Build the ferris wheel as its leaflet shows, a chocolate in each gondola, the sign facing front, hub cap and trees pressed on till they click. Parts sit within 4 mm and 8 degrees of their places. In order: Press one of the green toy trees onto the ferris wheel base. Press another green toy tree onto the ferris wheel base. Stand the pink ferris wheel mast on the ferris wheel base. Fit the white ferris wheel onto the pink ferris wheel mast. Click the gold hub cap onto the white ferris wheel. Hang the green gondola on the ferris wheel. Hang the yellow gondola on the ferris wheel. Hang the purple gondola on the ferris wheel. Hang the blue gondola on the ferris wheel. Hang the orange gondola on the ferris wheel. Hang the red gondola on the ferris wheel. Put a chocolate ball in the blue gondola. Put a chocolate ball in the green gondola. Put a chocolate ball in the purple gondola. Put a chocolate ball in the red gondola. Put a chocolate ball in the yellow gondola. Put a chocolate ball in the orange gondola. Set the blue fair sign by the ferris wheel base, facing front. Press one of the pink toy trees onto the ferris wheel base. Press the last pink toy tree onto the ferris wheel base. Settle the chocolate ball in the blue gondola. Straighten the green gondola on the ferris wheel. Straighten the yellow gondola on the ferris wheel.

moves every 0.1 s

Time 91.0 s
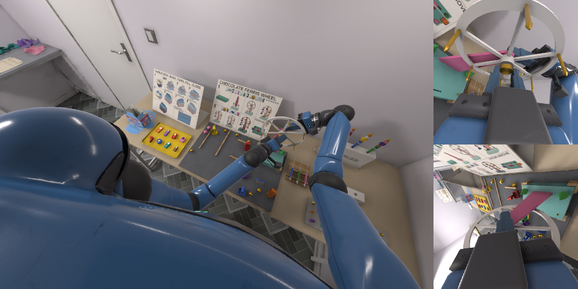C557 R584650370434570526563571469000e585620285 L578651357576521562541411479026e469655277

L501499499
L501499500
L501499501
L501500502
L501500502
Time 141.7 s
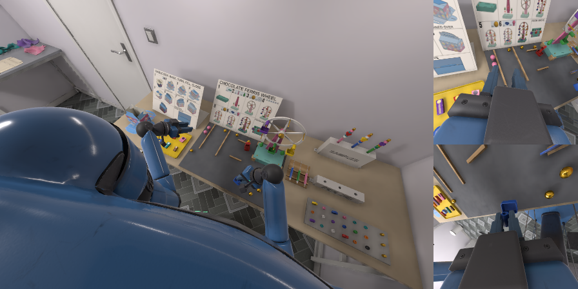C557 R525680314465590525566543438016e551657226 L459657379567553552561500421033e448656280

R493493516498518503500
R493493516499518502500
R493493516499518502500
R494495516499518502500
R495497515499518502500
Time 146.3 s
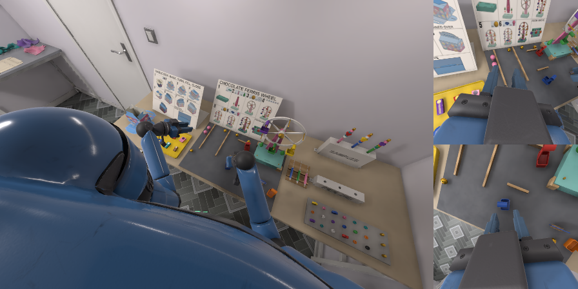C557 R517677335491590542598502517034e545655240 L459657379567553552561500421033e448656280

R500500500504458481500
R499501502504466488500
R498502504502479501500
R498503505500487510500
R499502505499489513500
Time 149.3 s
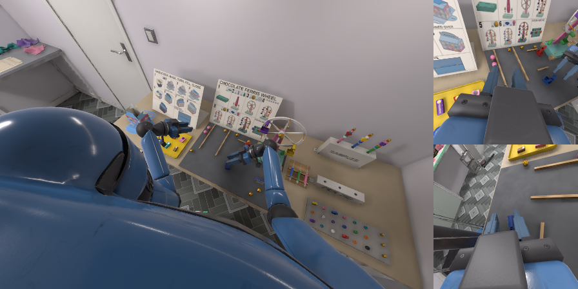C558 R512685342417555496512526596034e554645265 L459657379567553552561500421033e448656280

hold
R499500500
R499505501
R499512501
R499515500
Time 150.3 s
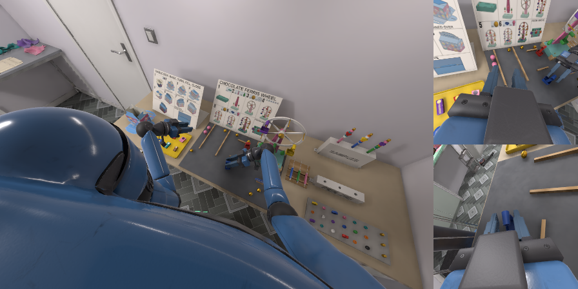C557 R511694342417555496512526596034e554644267 L459657379567553552561500421033e448656280

hold
hold
R500500500499500500478
hold
hold
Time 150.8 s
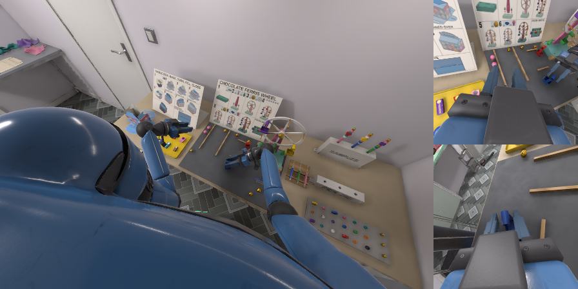C557 R511695342417555495512526596034e554644267 L459657379567553552561500421033e448656280

R500499499
hold
hold
R500499500500500500494
R500495500
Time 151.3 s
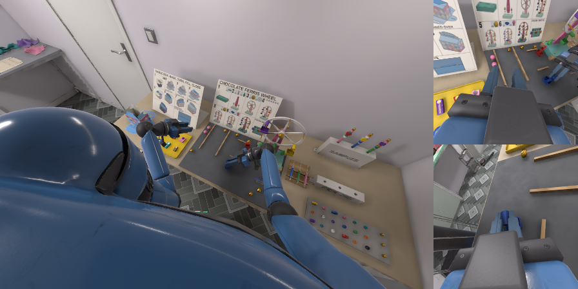C557 R511694342417555495512527596016e554644267 L459657379567553552561500421033e448656280

R500488500
R500481499
R500478499
R500486500
R500496500500500500500
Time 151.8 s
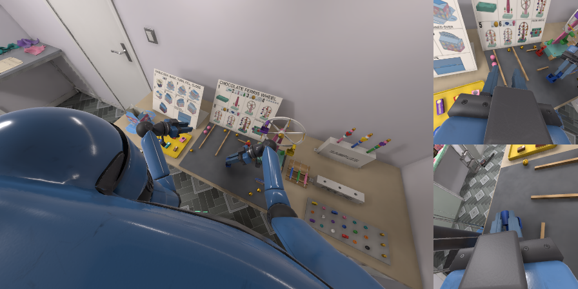C557 R511686342417555495512526596016e554645265 L459657379567553552561500421033e448656280

R500499500
hold
R501499500500501500500
R505496503500508500500
R509494505500515500500
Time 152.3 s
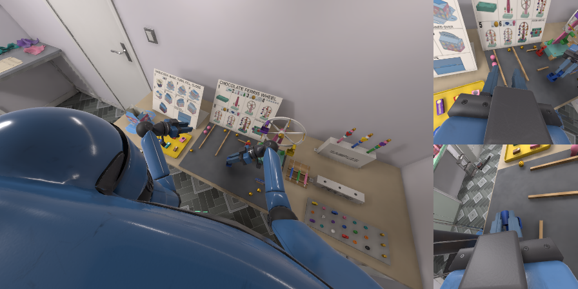C558 R513685343417556502520526594016e554646263 L459657379567553552561500421033e448656280

R510492506500518501500
R511492506500518501500
R511492506500518500500
R511492506500518500500
R511492505500518500500
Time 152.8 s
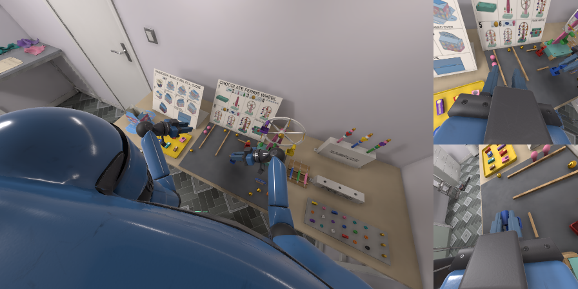C557 R519680346423555531551527581016e555652250 L459657379567553552561500421033e448656280

R511493505500518500500
R511493505500518501500
R512493505500518501500
R512492506500519500500
R512492506500518500500
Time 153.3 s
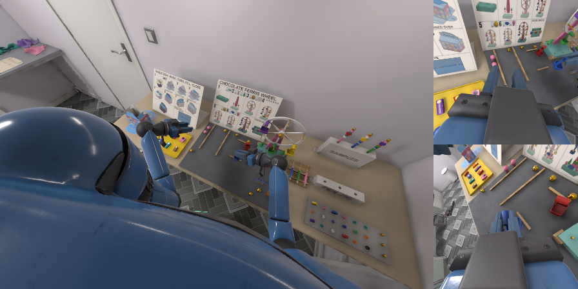C557 R525676349438555556577528558016e553655239 L459657379567553552561500421033e448656280

R512492505500518500500
R513493504500518500500
R514493504500518500500
R514494504500518500500
R514493504500518500500
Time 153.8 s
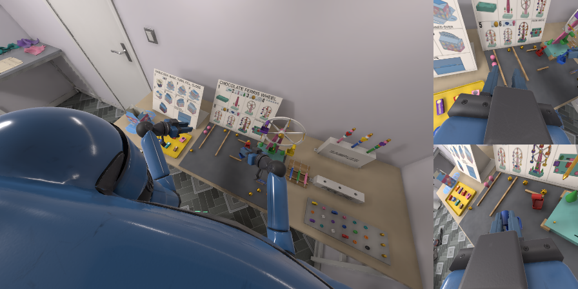C557 R533672352461555573592528528016e552656231 L459657379567553552561500421033e448656280

R514492504500518500500
R514492504500518500500
R514493503500518500500
R514492502500518500500
R513492501500518500500
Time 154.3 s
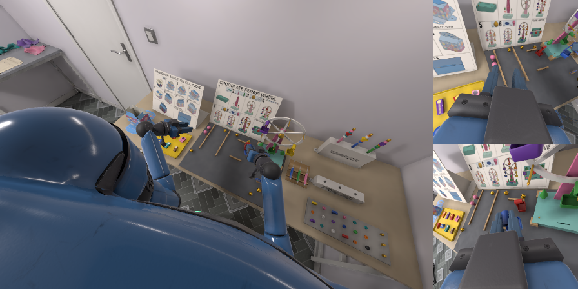C557 R541668353488555582596528495016e551657228 L459657379567553552561500421033e448656280

R513493502500519500500
R513493503500519500500
R514492504500518500500
R515493506499517500500
R515495511499514500500
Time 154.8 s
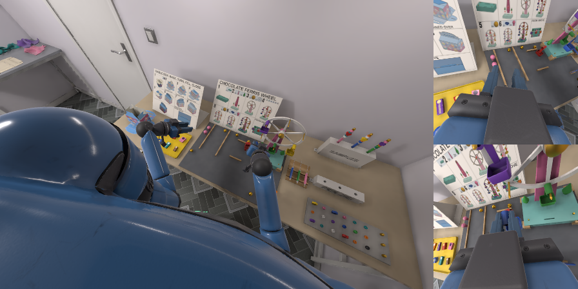C557 R549664356516556581589528463016e549656232 L459657379567553552561500421033e448656280

R515497515500510500500
R510498511500505500500
hold
hold
hold
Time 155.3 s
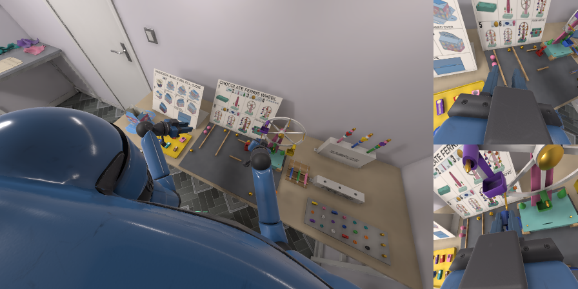C557 R552664360522556580586528457016e549655238 L459657379567553552561500421033e448656280

hold
R502502501500500501500
R504503503499501501500
R503502502
hold
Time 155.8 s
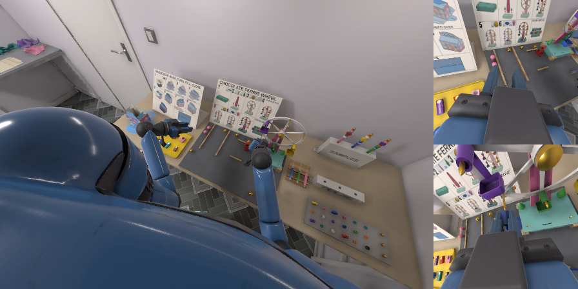C558 R553665360522557579585528456016e549655238 L459657379567553552561500421033e448656280

hold
hold
hold
R501500502
R503500504
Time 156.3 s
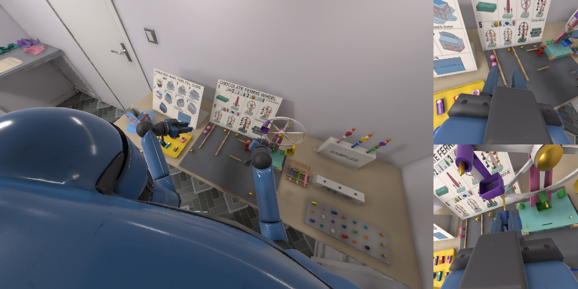C557 R553665361522557579585528456016e549655239 L459657379567553552561500421033e448656280

R505499507
R506499509
R504500506
hold
hold
hold
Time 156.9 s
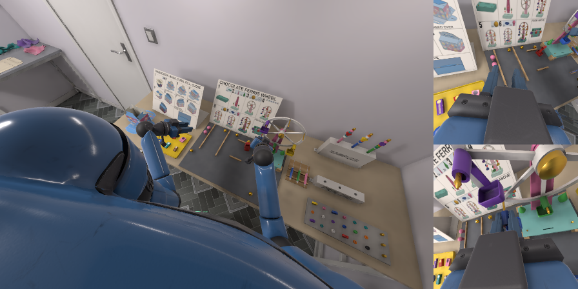C557 R555665364522557579585528456016e549655241 L459657379567553552561500421033e448656280

hold
R502500506
R504500512
R506500515499500501500
R506500514
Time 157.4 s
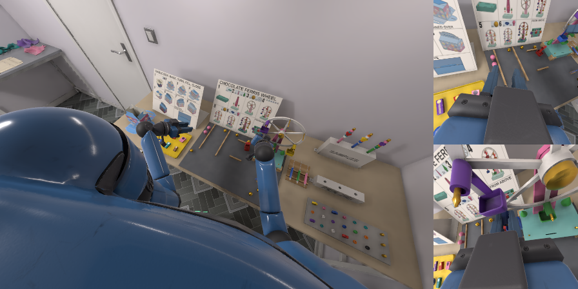C557 R557665369521558579585529456016e549653245 L459657379567553552561500421033e448656280

R506499510500500500500
R505500506
R503500503
R501501501
hold
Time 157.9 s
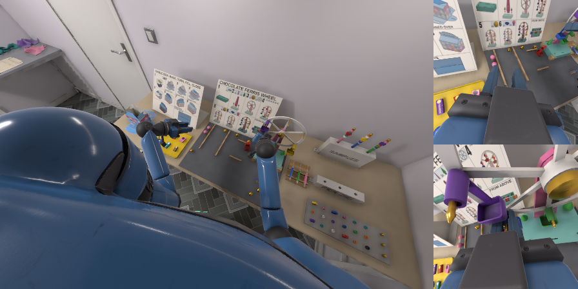C557 R559665372522557579585529456016e550653249 L459657379567553552561500421033e448656280

hold
hold
R500499500500501500500
R501499501500502501500
R501499502500502501500
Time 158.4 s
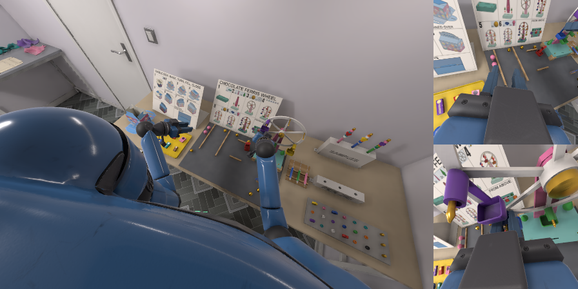C557 R559665372523558579584529455015e550652249 L459657379567553552561500421033e448656280

hold
R501500501
hold
R500500501
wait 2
R500500499
R499500498
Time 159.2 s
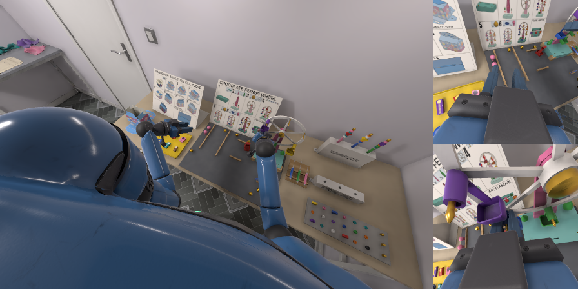C557 R559665372523558579584529454015e550652249 L459657379567553552561500421033e448656280

R499500497
R499500496
R497500494
R495500492
R495499490500499500500
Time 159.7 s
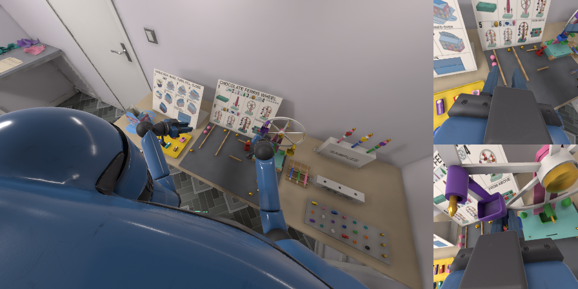C557 R558665369523557579584529454015e549653247 L459657379567553552561500421033e448656280

R495499489
R495500490
R495499491
R495499491500499500500
R495498491
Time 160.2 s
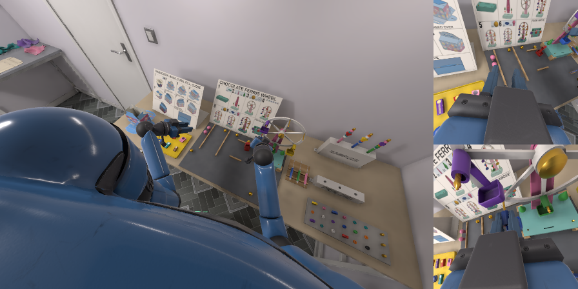C557 R555665363521558579585529456015e549654242 L459657379567553552561500421033e448656280

R495499491
R495500491
hold
R499499499500499501500
hold
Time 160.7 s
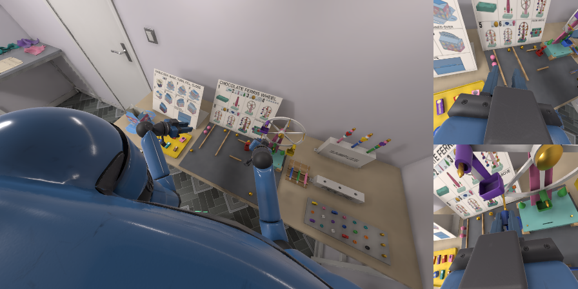C557 R553664361520558579585530456015e549655239 L459657379567553552561500421033e448656280

hold
R502500502
R503500504
R504499508501500500500
R505499510
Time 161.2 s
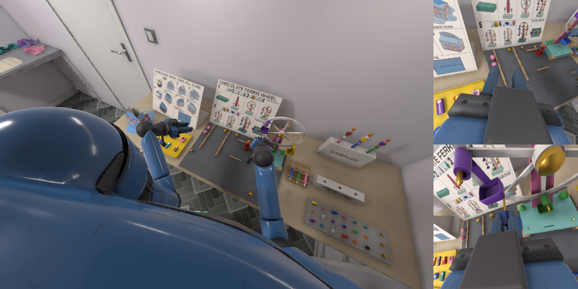C557 R555664363520557580585530457015e549655240 L459657379567553552561500421033e448656280

R503500506
hold
hold
hold
hold
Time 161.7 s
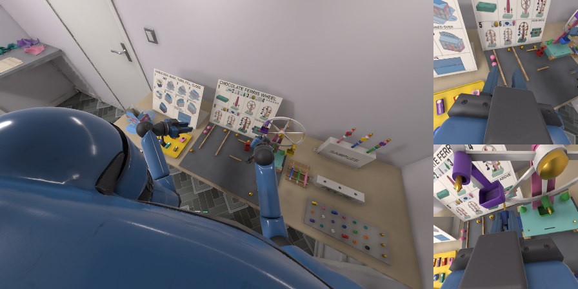C557 R555664364520557580585530457015e549654242 L459657379567553552561500421033e448656280

R502499504
R505499509
R507500513
R507500514
R506500512
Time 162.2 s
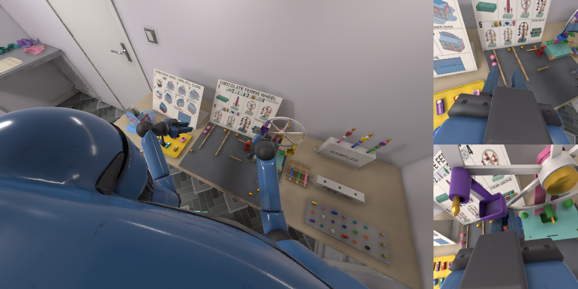C557 R558664370520557580585530457015e550653246 L459657379567553552561500421033e448656280

R504500508
R503500504
R501500501
R500501500
hold
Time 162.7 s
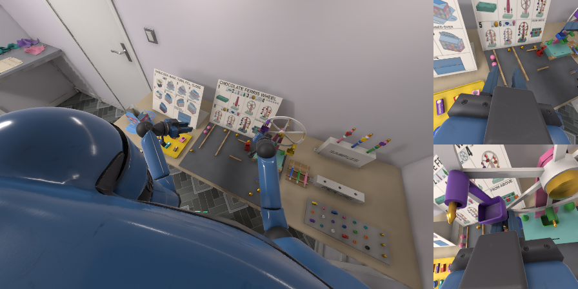C557 R559665372520557580585530457015e550653249 L459657379567553552561500421033e448656280

hold
hold
R500500500500501500519
hold
hold
hold
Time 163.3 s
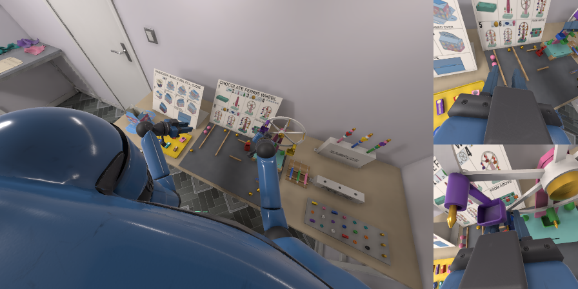C557 R559665372521557579584530456034e550652249 L459657379567553552561500421033e448656280

hold
hold
R499496492
R498489480500502500500
R498487473501506502500
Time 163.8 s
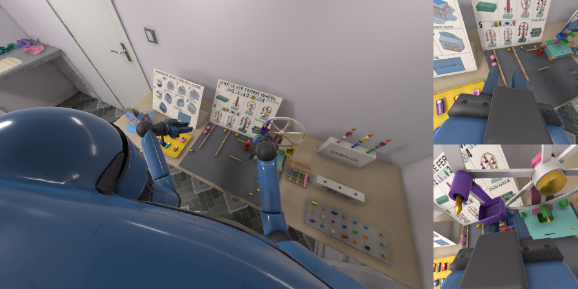C558 R558662366523557579583531454034e550653245 L459657379567553552561500421033e448656280

R500492471503512504500
R503496473504516505500
R505498476504517505500
R506500477504518505500
R506502476504518505500
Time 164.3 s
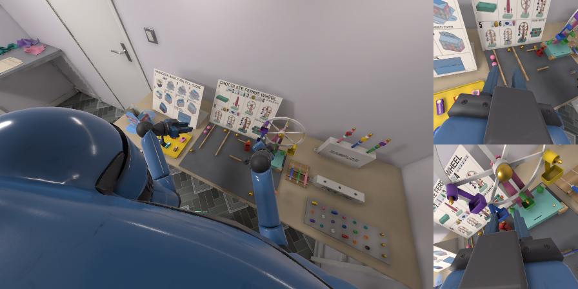C557 R560660352541554573562542434034e549656235 L459657379567553552561500421033e448656280

R507503476504517505500
R507503476503517505500
R506504477503517505500
R505505478504517505500
R505506478504518505500
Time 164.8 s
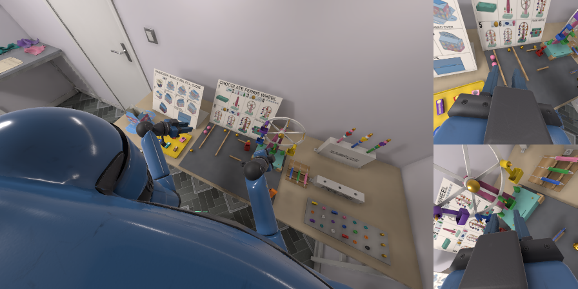C557 R564663339558555561533553422034e549656230 L459657379567553552561500421033e448656280

R506507477504518505500
R506508476503517505500
R506508475503517505500
R506509475504517505500
R506510475504517506500
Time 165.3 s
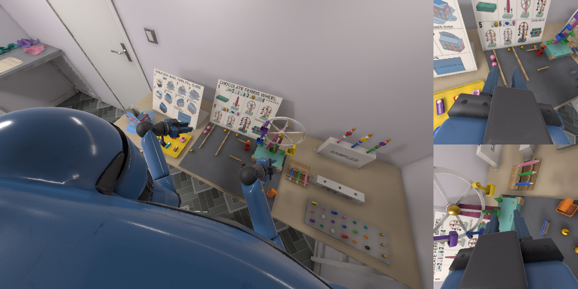C557 R567668325570557544500560420034e549657227 L459657379567553552561500421033e448656280

R505510475503517506500
R504511475503517505500
R504512475504517505500
R505512475504518505500
R505513476503518505500
